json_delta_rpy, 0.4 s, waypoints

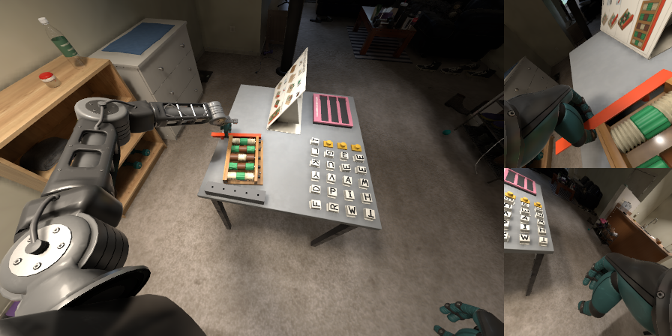R 464 -324 181, 0 0 -100, 99 -16 0, 31, tips 15 24 124, 24 70 125, 6 70 125, -10 40 66. L 560 599 38, -7 -6 -100, -73 -68 9, 19, tips 15 -30 124, 23 -64 125, 6 -64 125, -10 -41 62. Base. Head 46 57. Camera 209 50 695, 38 39 -84, 72 -70 0

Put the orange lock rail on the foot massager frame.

{"right": {"position": {"x": -0.1, "y": 0.0, "z": 0.0}, "rotation": {"roll": -0.1, "pitch": 0.0, "yaw": 0.1}, "thumb": {"thumb_x": 0.1, "thumb_y": -0.3, "thumb_z": 0.0}, "index": {"index_x": 0.0, "index_y": 0.1, "index_z": 0.0}, "middle": {"middle_x": 0.0, "middle_y": 0.4, "middle_z": -0.1}, "ring": {"ring_x": -0.1, "ring_y": 0.2, "ring_z": -0.8}}, "left": {"position": {"x": 2.3, "y": 1.7, "z": 20.9}, "grip": 0.04, "thumb": {"thumb_x": 2.1, "thumb_y": -20.9, "thumb_z": -7.1}, "index": {"index_x": -0.8, "index_y": 10.9, "index_z": -3.9}, "middle": {"middle_x": -0.2, "middle_y": 11.9, "middle_z": -5.0}, "ring": {"ring_x": 0.0, "ring_y": 0.0, "ring_z": -4.2}}}
